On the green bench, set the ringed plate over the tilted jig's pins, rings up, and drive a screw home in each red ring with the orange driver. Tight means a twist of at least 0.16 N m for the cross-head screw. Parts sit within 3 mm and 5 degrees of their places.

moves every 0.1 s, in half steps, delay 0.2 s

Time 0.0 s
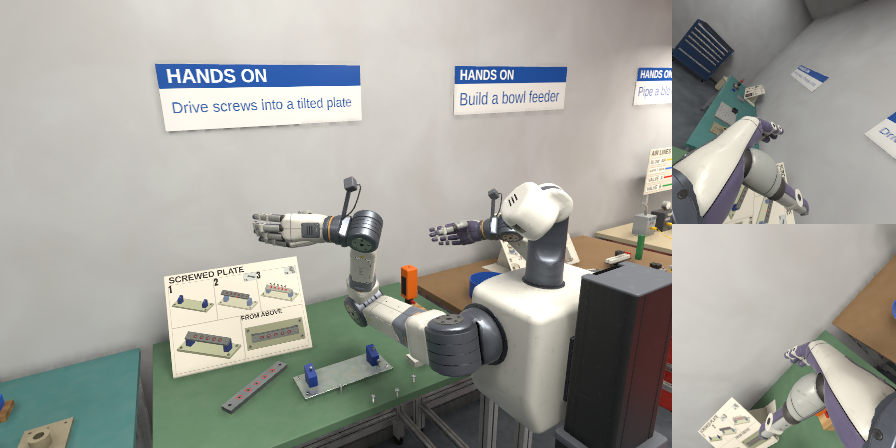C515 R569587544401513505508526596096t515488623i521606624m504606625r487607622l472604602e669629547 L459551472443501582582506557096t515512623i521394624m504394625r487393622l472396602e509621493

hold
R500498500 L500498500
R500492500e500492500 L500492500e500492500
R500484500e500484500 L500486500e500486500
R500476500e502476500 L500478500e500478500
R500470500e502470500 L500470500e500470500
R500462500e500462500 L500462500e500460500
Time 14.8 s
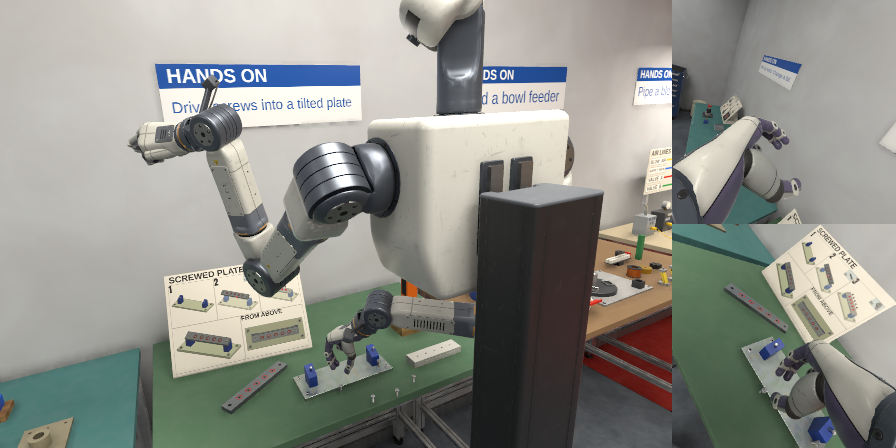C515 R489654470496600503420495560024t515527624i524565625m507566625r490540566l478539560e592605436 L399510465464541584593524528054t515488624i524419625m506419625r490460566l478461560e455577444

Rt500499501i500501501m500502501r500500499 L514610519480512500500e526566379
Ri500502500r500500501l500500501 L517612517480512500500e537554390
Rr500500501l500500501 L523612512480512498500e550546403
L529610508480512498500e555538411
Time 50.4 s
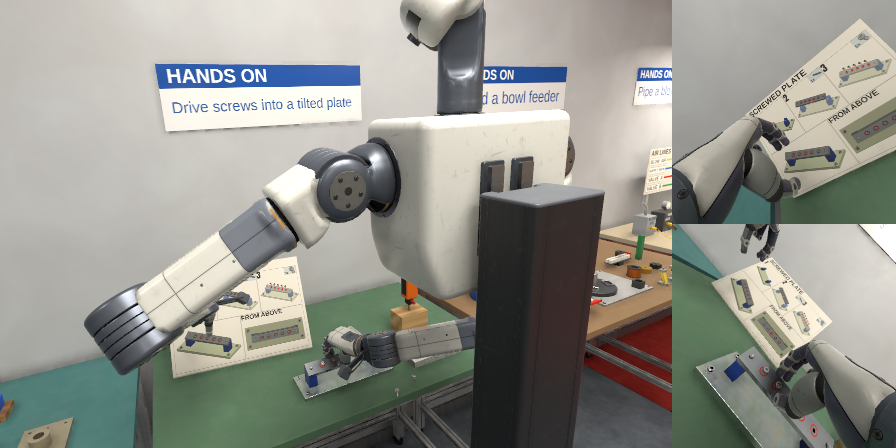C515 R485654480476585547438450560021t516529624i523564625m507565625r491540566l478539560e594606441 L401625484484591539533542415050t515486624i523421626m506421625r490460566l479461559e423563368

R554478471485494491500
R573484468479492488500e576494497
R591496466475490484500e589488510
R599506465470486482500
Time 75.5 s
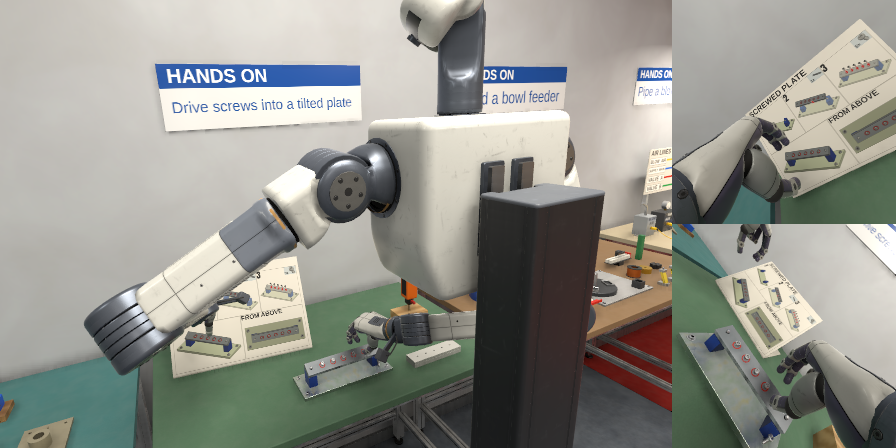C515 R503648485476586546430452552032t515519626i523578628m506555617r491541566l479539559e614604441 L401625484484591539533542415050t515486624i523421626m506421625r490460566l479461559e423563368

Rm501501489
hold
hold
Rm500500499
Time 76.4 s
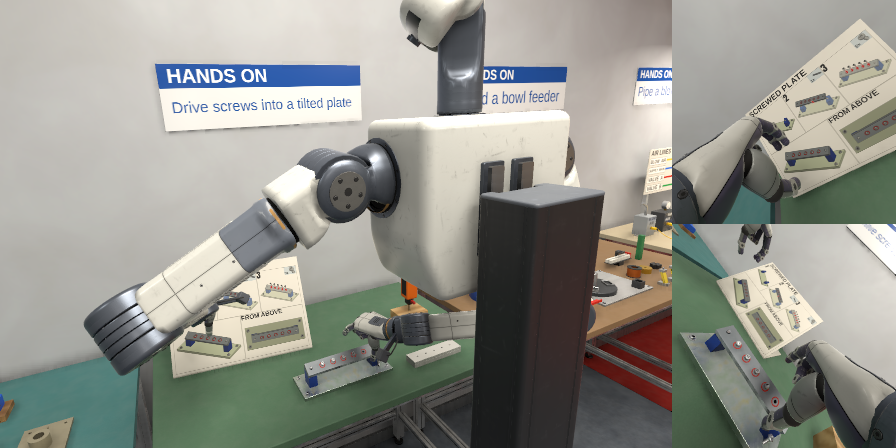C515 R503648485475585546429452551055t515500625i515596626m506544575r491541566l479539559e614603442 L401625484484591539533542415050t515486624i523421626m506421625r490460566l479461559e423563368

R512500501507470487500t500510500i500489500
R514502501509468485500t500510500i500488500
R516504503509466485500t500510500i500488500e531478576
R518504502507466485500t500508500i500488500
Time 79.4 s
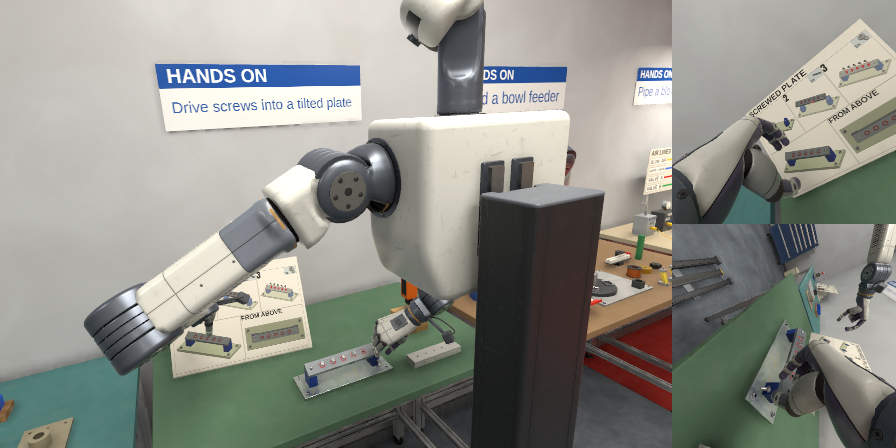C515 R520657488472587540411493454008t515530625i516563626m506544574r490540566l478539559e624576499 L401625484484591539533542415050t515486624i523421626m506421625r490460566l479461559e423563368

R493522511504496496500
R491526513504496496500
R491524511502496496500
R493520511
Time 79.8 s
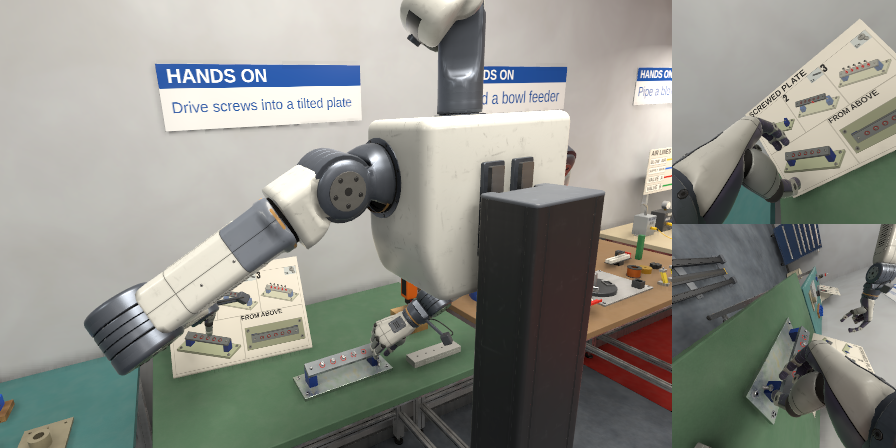C515 R519660490472587541412495452008t515530625i516563626m506544574r490540566l478539559e621577500 L401625484484591539533542415050t515486624i523421626m506421625r490460566l479461559e423563368

R495516506500498498500
R498512504
R498506502
hold
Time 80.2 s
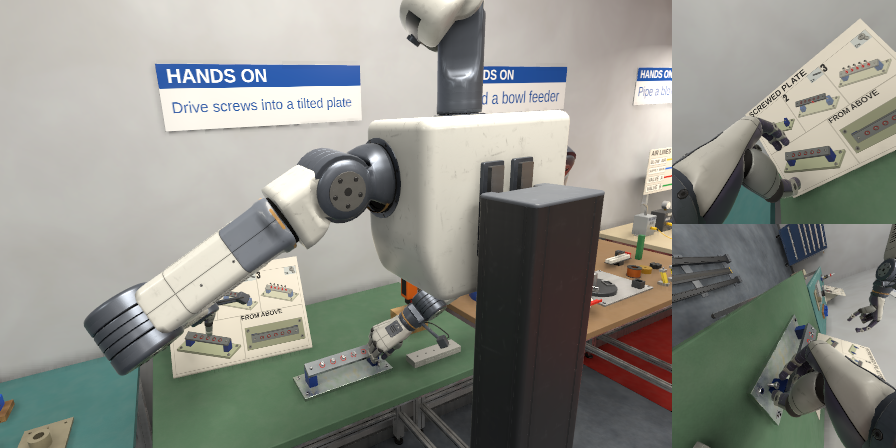C515 R517664492473587542413497450008t515530625i516563626m506544574r490540566l478539559e618577501 L401625484484591539533542415050t515486624i523421626m506421625r490460566l479461559e423563368

hold
hold
R500502502t500505500i500494500
R500504502
Rt500501499i500498499
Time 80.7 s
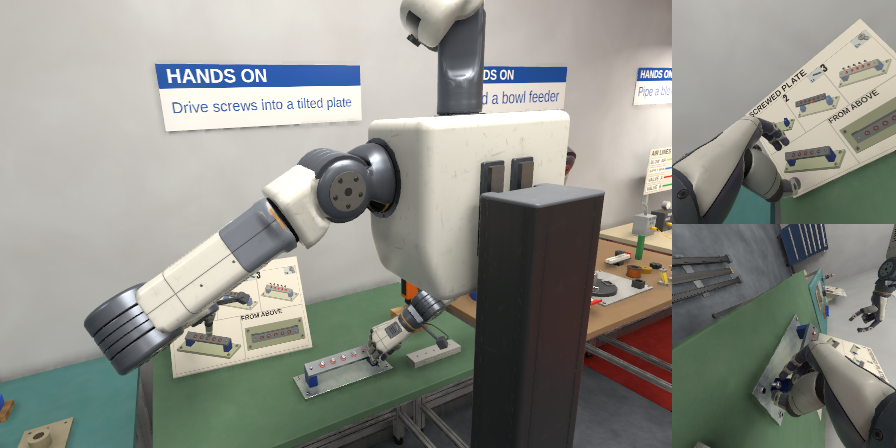C515 R517665492473587541414497450008t515530625i515563626m506544574r490540566l478539559e617577501 L401625484484591539533542415050t515486624i523421626m506421625r490460566l479461559e423563368

Rt500501499i501497498m500500499r500501499l501500499
Rm500500498r500501498
Rm500500497r500501498l500501498
Rr500500498
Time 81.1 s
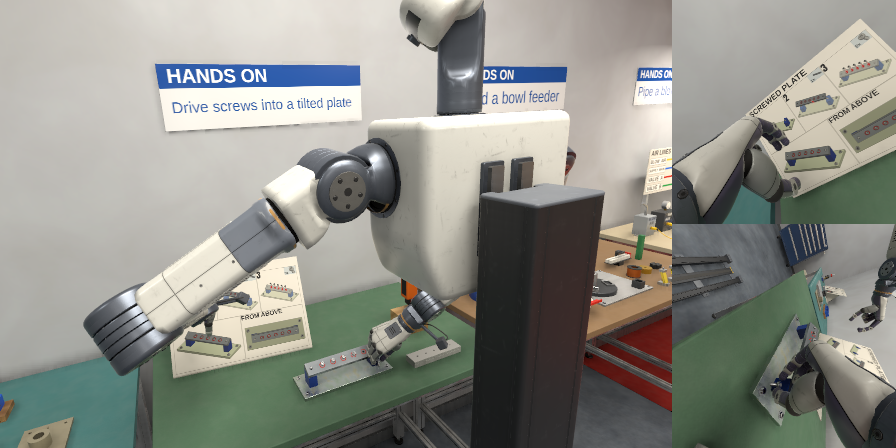C515 R517665492473587541414497450004t515534624i515563626m506544574r490540565l479539559e617578501 L401625484484591539533542416050t515486624i523421626m506421625r490460566l479461559e423563368

hold
Rm500500499
Rr500500499l501500499
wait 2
R502500500498492500500
R502500500498486498500t500499500i500497499m500500501r500500501l500500502
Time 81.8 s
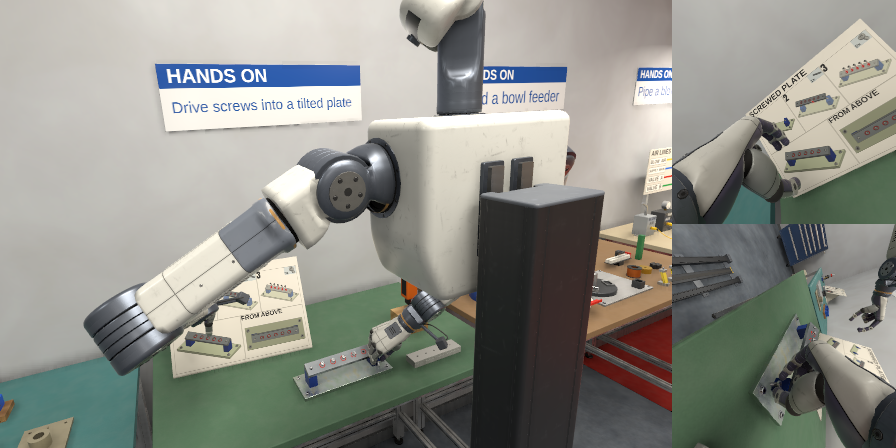C515 R517665492473587541414497450004t515534624i516563626m506544571r490541563l479540556e617578501 L401625484484591539533542415050t515486624i523421626m506421625r490460566l479461559e423563368

R502498502498488498500t500497501i500499500m500500502r500500502l500499502
Ri499502501l500499503
Rm500500502r500500502l500500502
Rm500500502r500500502
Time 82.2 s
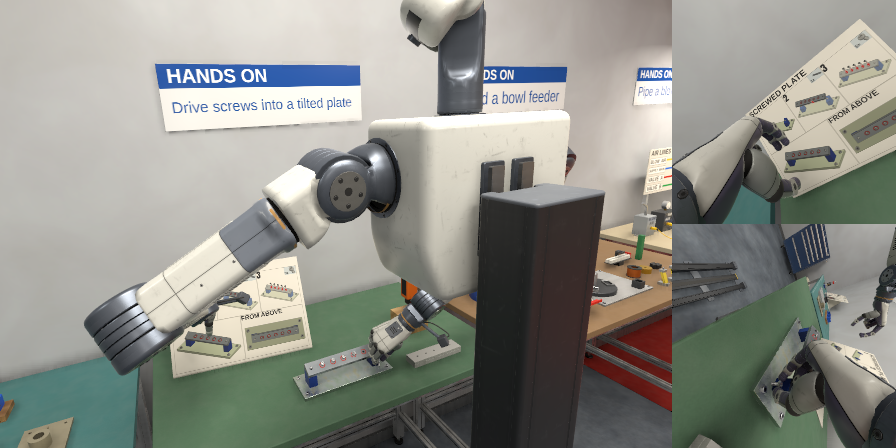C515 R517665492471587539417497444004t515533624i516560625m506544571r490540564l479539558e615575504 L401625484484591539533542415050t515486624i523421626m506421625r490460566l479461559e423563368

hold
hold
hold
Rt500503499i501497499
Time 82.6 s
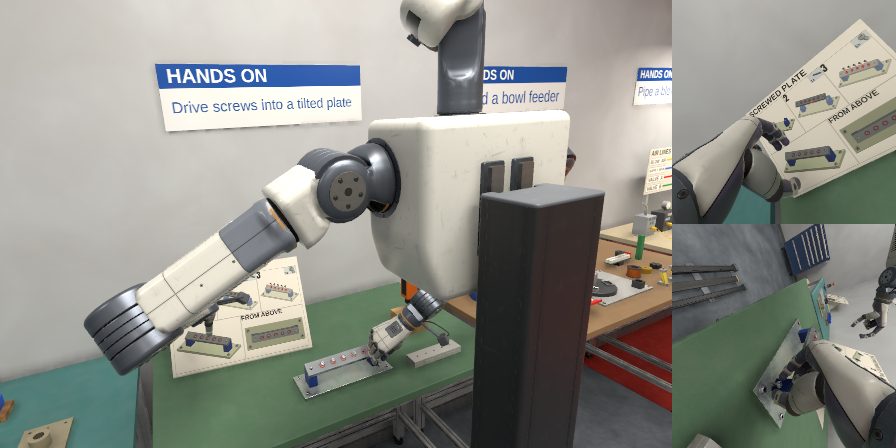C515 R517665492471588538417497444007t515531625i515562626m507544574r490540566l478539560e615574504 L401625484484591539533542415050t515486624i523421626m506421625r490460566l479461559e423563368

R498500498t500504499i501496499m500500498r500500498l501500499
Rt500502499i500498499m499500500r500500499l501500500
Rt500502500i500498500m500500499r500500499l501500499
Rm500500499r500500499l500500498
Rm500500498r500500498
Rt500502500m500500498
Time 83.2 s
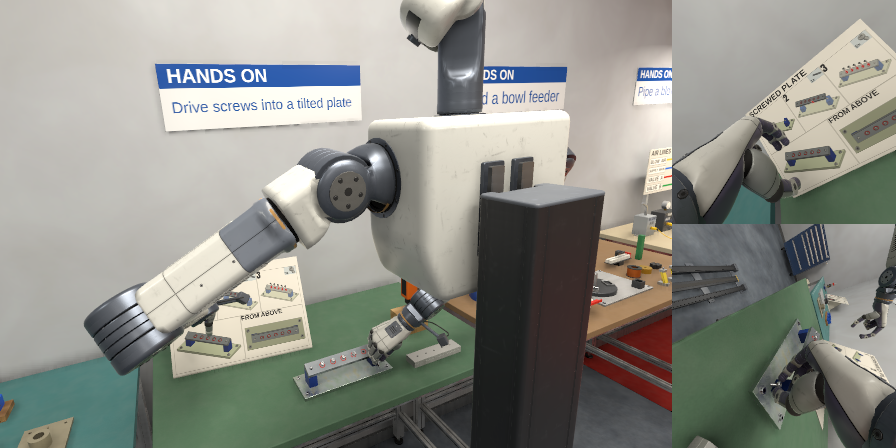C515 R517665492471588538417497444002t515534624i516559625m506544573r490540565l479539559e614574504 L401625484484591539533542415050t515486624i523421626m506421625r490460566l479461559e423563368

Ri500498500l500500499
Rm500500499
Rt500502499r500501499
Rt500503499i500497499
hold
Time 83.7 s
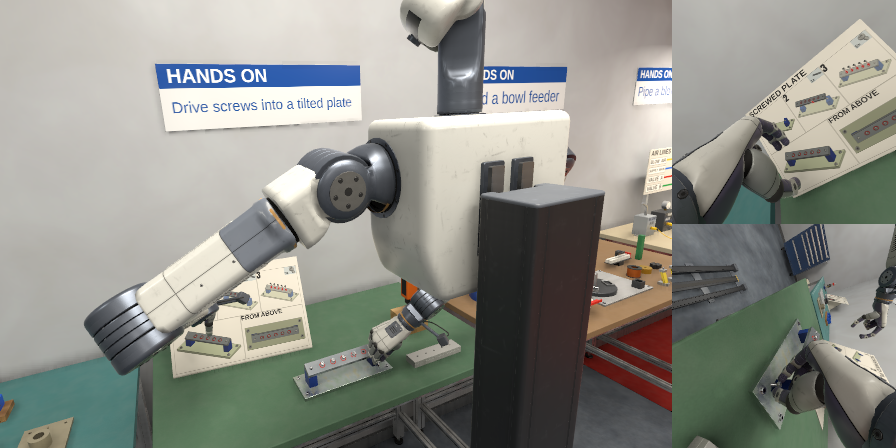C515 R517665492471588538417497444001t515535624i516558625m506544571r490540563l478539557e615574504 L401625484484591539533542415050t515486624i523421626m506421625r490460566l479461559e423563368

hold
hold
R502498500
R502494498
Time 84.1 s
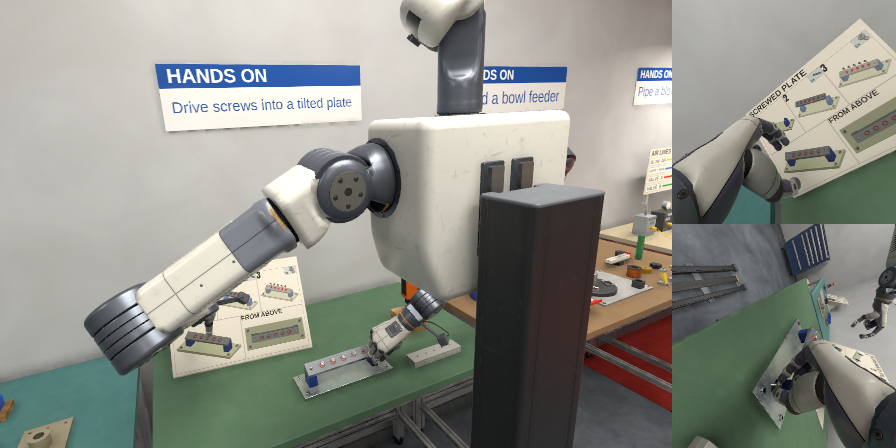C515 R517665492471588538417497444001t515535624i516558625m506544571r490541562l478539557e615574504 L401625484484591539533542415050t515486624i523421626m506421625r490460566l479461559e423563368

R504488496
R503482492
R505476488
R507470483
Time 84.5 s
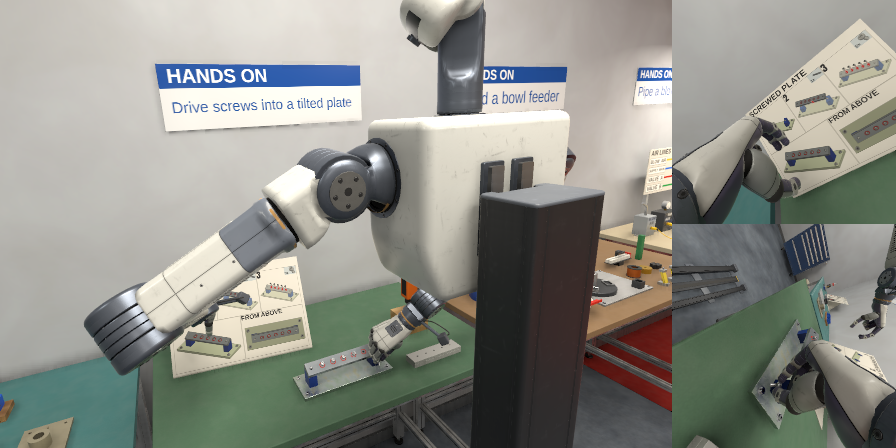C515 R517664491471588538417497444001t515535624i516558625m506544571r490541562l478539557e615574505 L401625484484591539533542415050t515486624i523421626m506421625r490460566l479461559e423563368

R507468483504504504500
R503470486508508505500
R499478486513514509500e532532457
R491482491515520513500e531544441
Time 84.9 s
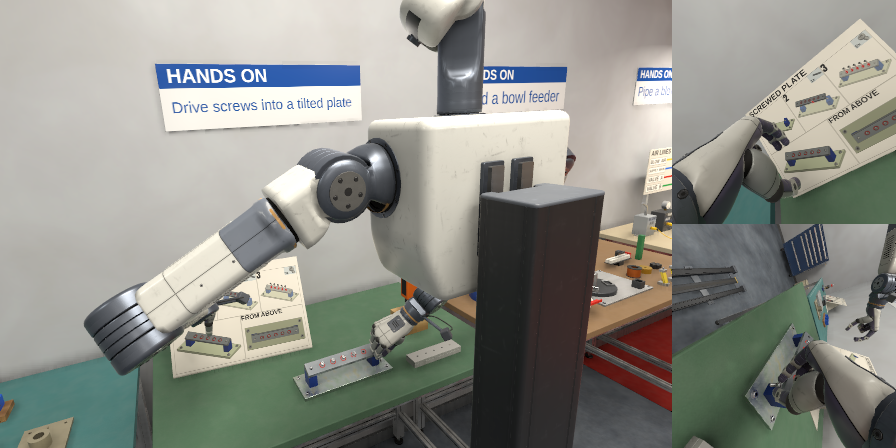C515 R518658489471587539417497445001t515535624i516558625m506544571r490541562l478539557e618572505 L401625484484591539533542415050t515486624i523421626m506421625r490460566l479461559e423563368

R485486493519524516500e528558425
R480488496522524518500
R474492498524526518500
R472492500523526516500 L500500500
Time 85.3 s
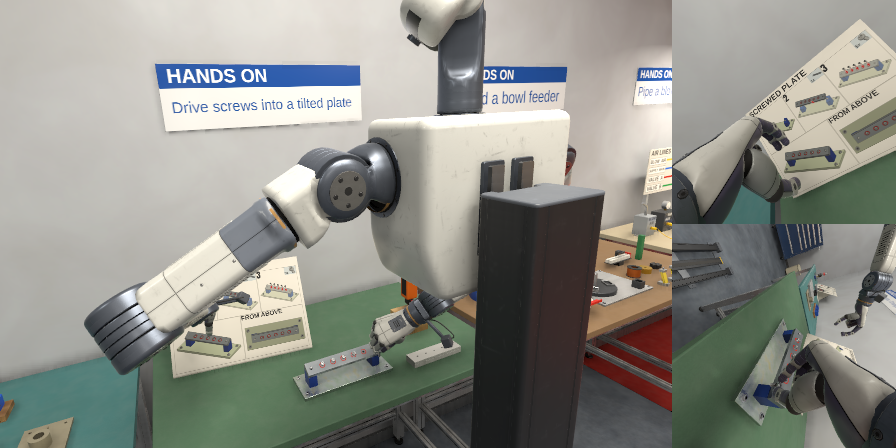C515 R517654487470580551411495455001t515535624i516558625m506544571r490541562l478539557e624580494 L401625484484591539533542415050t515486624i523421626m506421625r490460566l479461559e423563368

R472494500521526516500
R472496500522526518500
R476500500519524516500
R480502500517520515500
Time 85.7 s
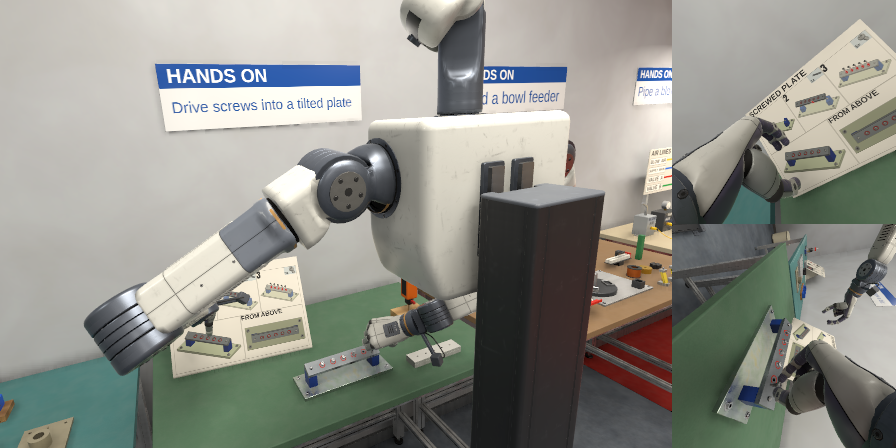C515 R512652488472568567405490470001t515535624i516558625m506544571r490541562l478539557e624591478 L401625484484591539533542415050t515486624i523421626m506421625r490460566l479461559e423563368

R484502501513514509500
R490504501508508505500
R494502503504504504500
hold
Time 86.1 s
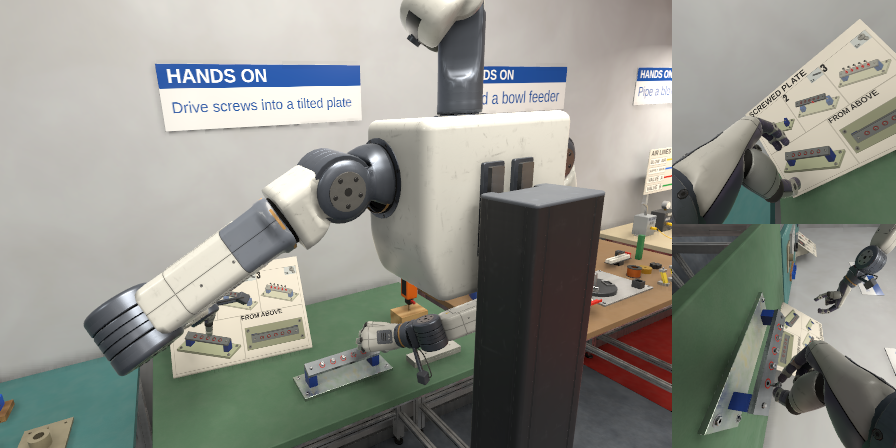C515 R508652488475558578403484481001t515535624i516558625m506544571r490541562l478539557e620598466 L401625484484591539533542416050t515486624i523421626m506421625r490460566l479461559e423563368

hold
hold
hold
hold
hold
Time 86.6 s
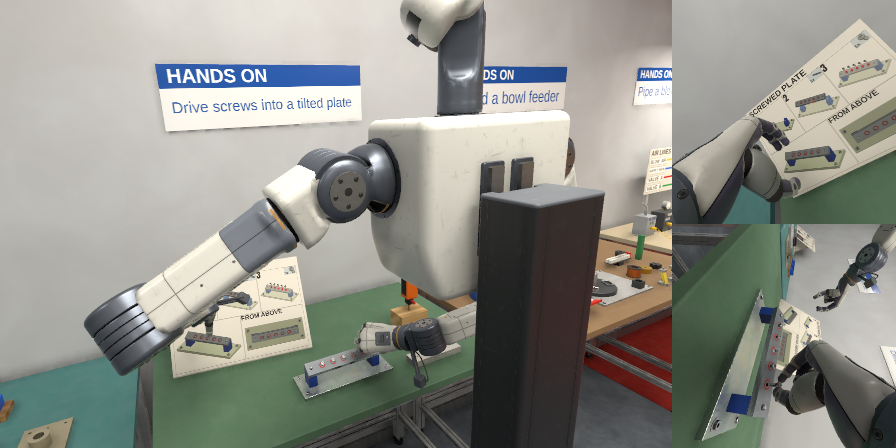C515 R507652489476555580403483483001t515535624i516558625m506544571r490541562l478539557e619599465 L401625484484591539533542415050t515486624i523421626m506421625r490460566l479461559e423563368

R500502500
R500504502
R498506502
R498506502
R498506502
R498506502
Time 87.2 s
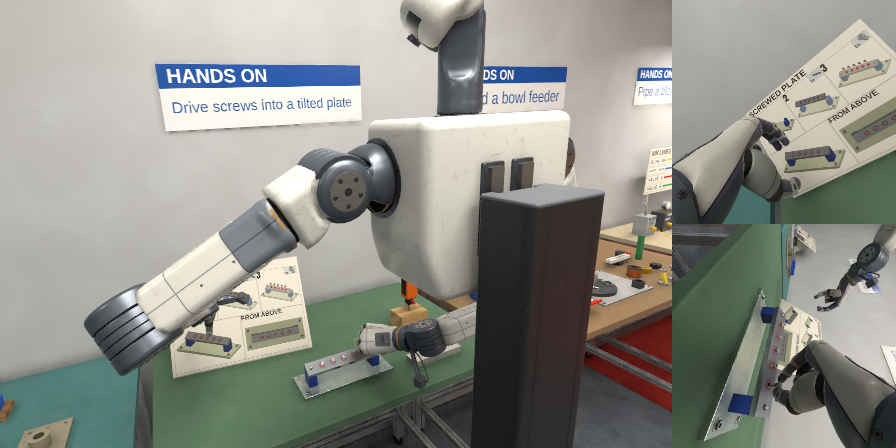C515 R507653489476555580403483483001t515535624i516558625m506544571r490541562l478539557e619599465 L401625484484591539533542415050t515486624i523421626m506421625r490460566l479461559e423563368

hold
R500502502
hold
hold
hold
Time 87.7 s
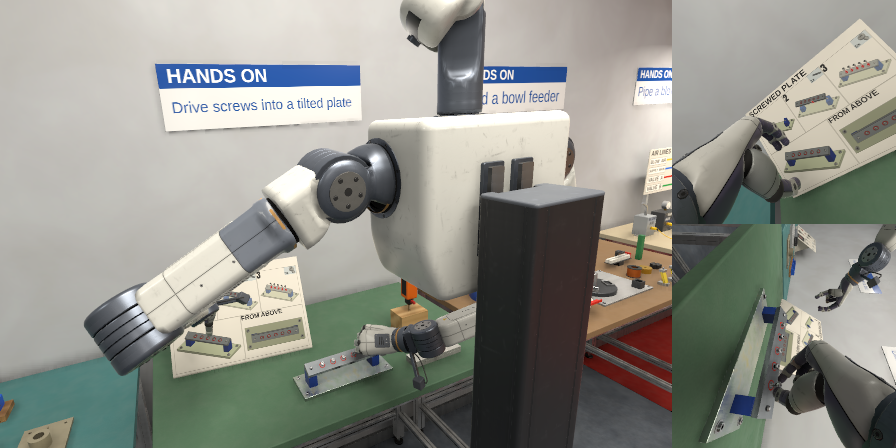C515 R507654489476555580403483483001t515535624i516558625m506544571r490541562l478539557e618599465 L401625484484591539533542415050t515486624i523421626m506421625r490460566l479461559e423563368

R498504502
R498508502
R498506502
hold
hold
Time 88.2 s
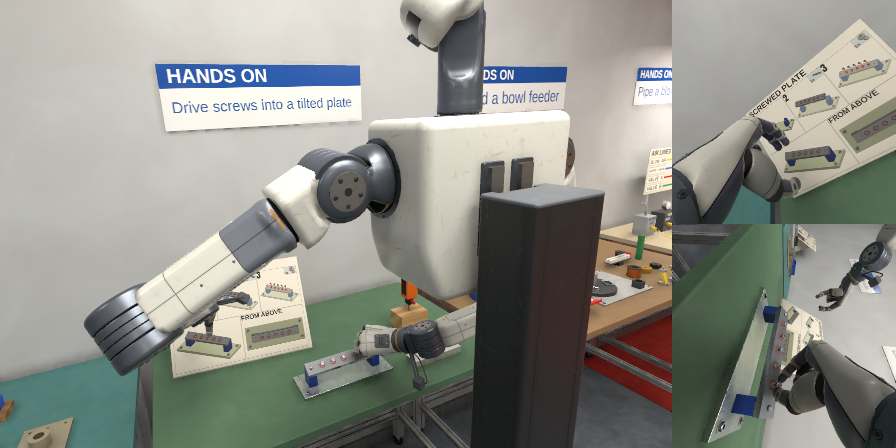C515 R507654490476555580403483483001t515535624i516558625m506544571r490541562l478539557e618599465 L401625484484591539533542415050t515486624i523421626m506421625r490460566l479461559e423563368

Rt500502500
Rt500501500i500499500
Rt500499500i500501500
Rt500497500i500503500
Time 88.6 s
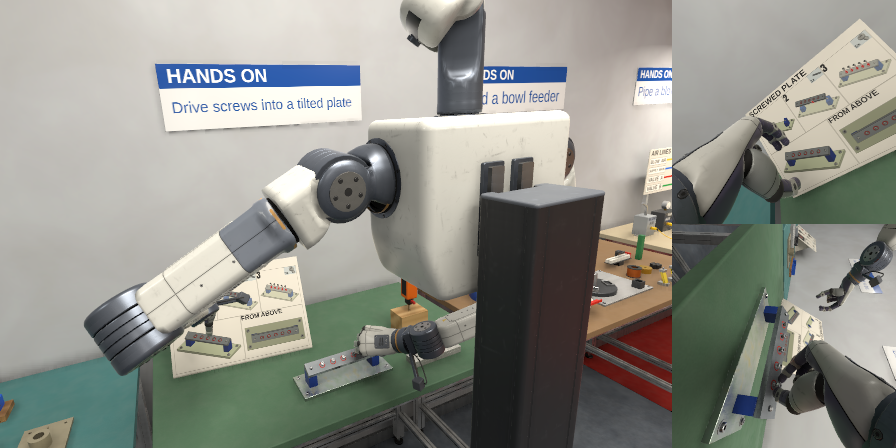C515 R507655490476555580403483483001t515535624i516558625m506544571r490541562l478539557e618599465 L401625484484591539533542415050t515486624i523421626m506421625r490460566l479461559e423563368

hold
hold
Ri499503500m500500502r500500502l500500501
Rl500500502
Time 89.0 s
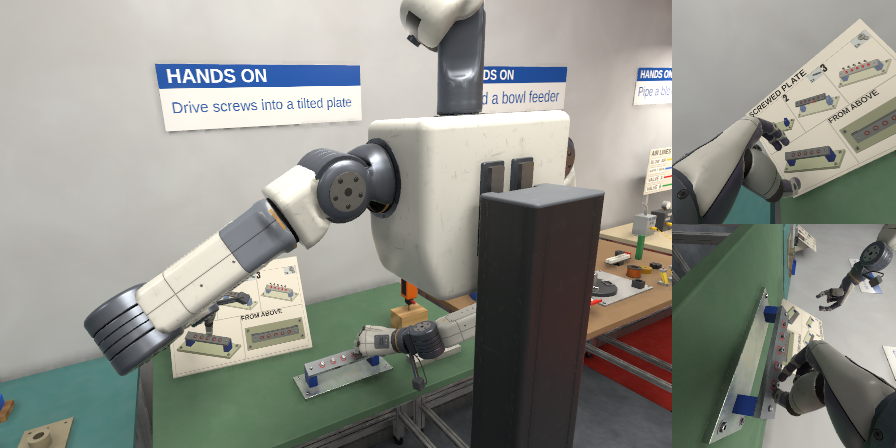C515 R507655490476555580403483483005t515532624i516560625m506544571r490541562l478539557e618599465 L401625484484591539533542415050t515486624i523421626m506421625r490460566l479461559e423563368

Rt500499500m500500502r500500502
Rm500500502r500500502
Rl501500501
Rr500499501
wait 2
R500496498t500488500i500512500
R502490496t500476500i500524500
R508478497498502500500t500466500i499534500
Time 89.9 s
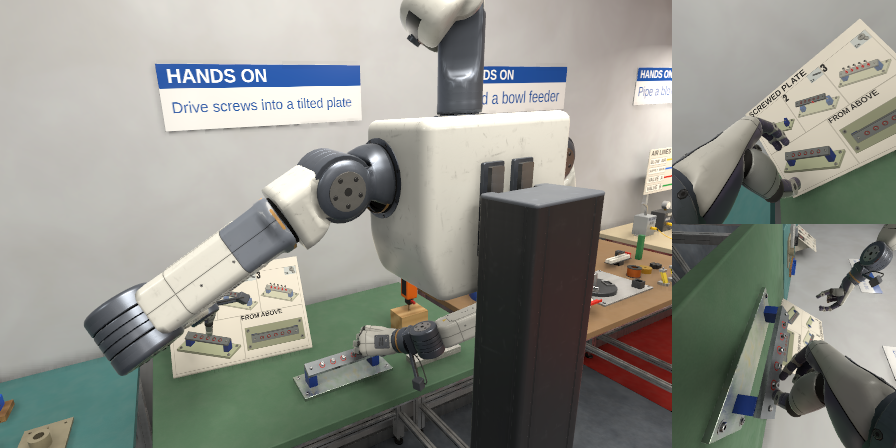C515 R507655490476555580403483483007t515531624i515563625m506544574r490540566l479539559e618599465 L401625484484591539533542415050t515486624i523421626m506421625r490460566l479461559e423563368

R514466501496504500500t500472500i500526500e519490510
R521456510490510503500i500515499e523486512
R526452522486516505500e525486512
R527452532480524506500
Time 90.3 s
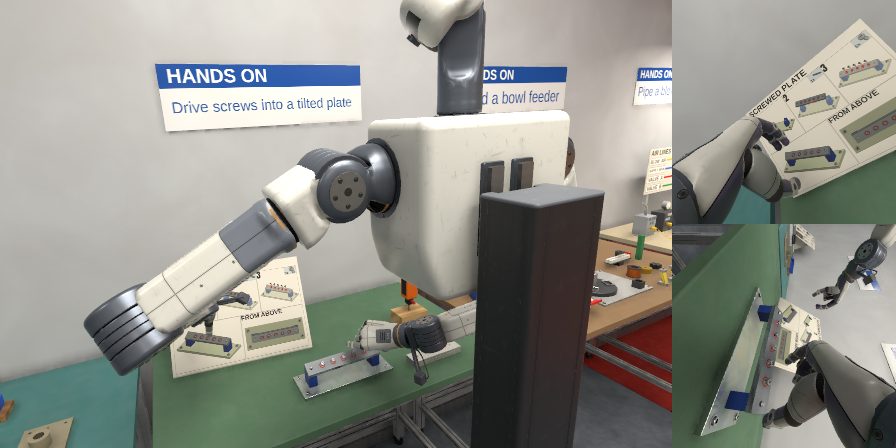C515 R509650490478557579403482485061t515495625i515599626m506544574r490540566l479539559e620598465 L401625484484591539533542416050t515486624i523421626m506421625r490460566l479461559e423563368

R530456542477528508500
R530456548475530508500
R535456553475530508500
R535454559473530508500
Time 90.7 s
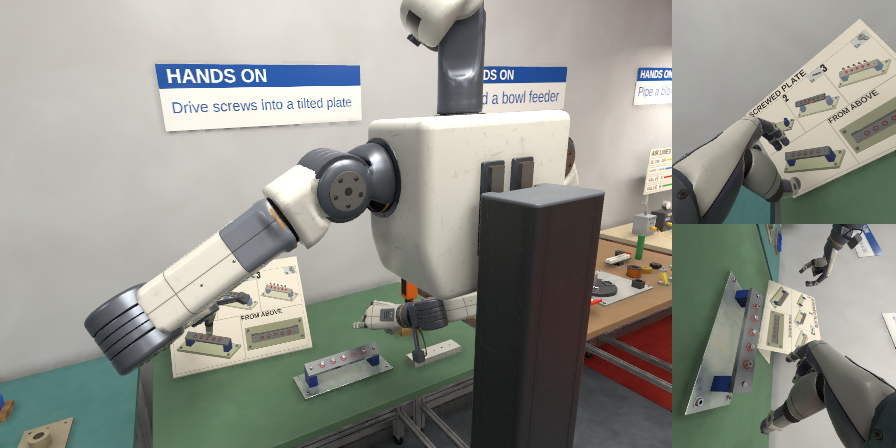C515 R515641496487567573403477504065t515493624i515601625m506544574r490540566l479539559e625596467 L401625484484591539533542416050t515486624i523421626m506421625r490460566l479461559e423563368

R540452563473530510500
R540450567473530510500e519478532
R542452569475530508500e517474535
R542452571475532508500e515474537
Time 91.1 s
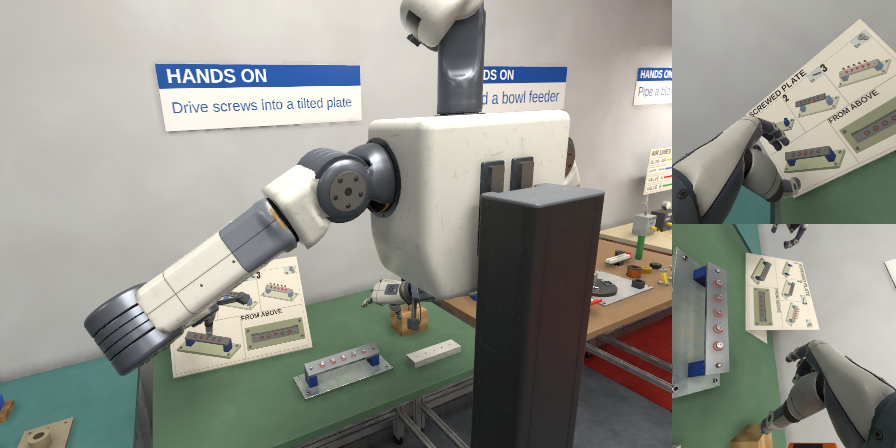C515 R521633506495578563407474525064t515493624i515601625m506544574r490540566l479539559e629593471 L401625484484591539533542416050t515486624i523421626m506421625r490460566l479461559e423563368

R542452571473532508500
R542454571473530508500
R542456569473530508500
R540458569473530508500
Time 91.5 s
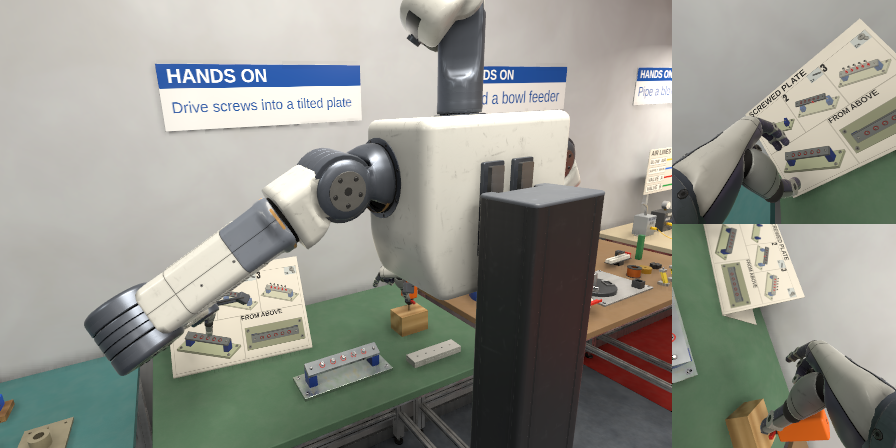C515 R530624519502588548416475549064t515493624i515601625m506544574r490540566l479539559e632588478 L401625484484591539533542415050t515486624i523421626m506421625r490460566l479461559e423563368

R538460565473530508500
R536462563475530508500
R535466559475532508500
R533470555473532508500
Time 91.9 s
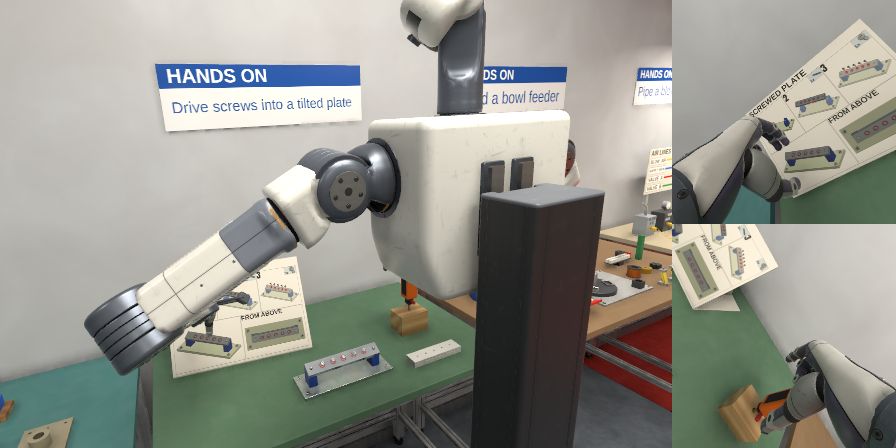C515 R539615533504596528431483571064t515493624i515601625m506544574r490540566l479539559e634582484 L401625484484591539533542415050t515486624i523421626m506421625r490460566l479461559e423563368

R528474550473530510500
R526480542477526508500
R521484532480522506500
R514490525486516503500
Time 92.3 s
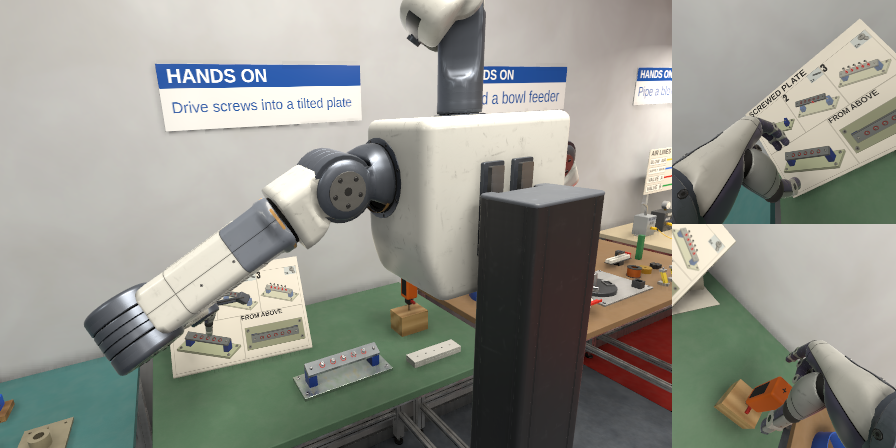C515 R545610543502600509449493586064t515493624i515601625m506544574r490540566l479539559e634579489 L401625484484591539533542415050t515486624i523421626m506421625r490460566l479461559e423563368

R510494517492512503500
R505498508496506502500
hold
hold
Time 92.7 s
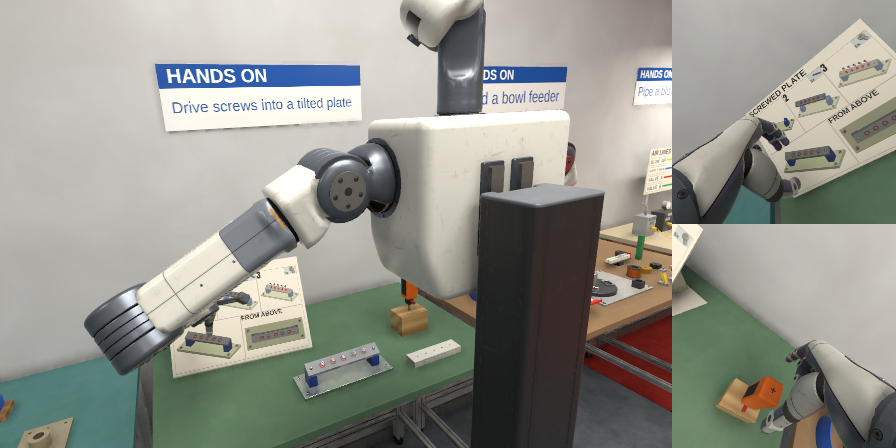C515 R548608547500600500458500591064t515493624i515601625m506544574r490540566l479539559e632578491 L401625484484591539533542415050t515486624i523421626m506421625r490460566l479461559e423563368

hold
Rm500500501
Rt500499500i502502500m499500512r500499505l500499501
Rt500497499i504503500m498509532r499501525l501497514
Rt500496499i505504499m498538546r497526550l499509538
Rt500496499i504503500m498559537r497554549l493542547
